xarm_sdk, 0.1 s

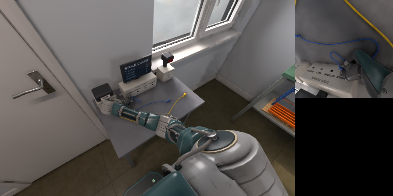R 592 -224 45, 58 -81 -11, -18 1 -98, 0, tips 15 37 124, 17 55 126, 7 45 63, -10 43 56, -22 42 51. Base. Head -33 52. Camera 116 -44 673, 52 -33 -79, -55 -84 0
arm.set_servo_cartesian([591.6, -223.7, 44.7, -96.4, -8.0, -143.6])
arm.set_gripper_position(0)
arm.move_thumb(15.4, 37.3, 124.1)
arm.move_index(16.7, 54.8, 125.9)
arm.move_middle(6.7, 45.3, 62.5)
arm.move_ring(-10.3, 43.0, 55.8)
arm.move_little(-21.7, 41.6, 50.7)
base.move(0.0, 0.0, 0.0)
head.move(-33.0, 51.9)

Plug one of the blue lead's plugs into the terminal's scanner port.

arm.set_servo_cartesian([594.8, -222.0, 41.8, -94.8, -5.4, -145.9])
arm.set_gripper_position(2)
arm.move_thumb(20.2, 64.6, 112.2)
arm.move_index(21.5, 26.6, 111.8)
arm.move_middle(6.6, 44.4, 63.0)
arm.move_ring(-10.4, 43.2, 55.6)
arm.move_little(-21.5, 41.8, 51.4)
base.move(0.1, 0.0, 0.0)
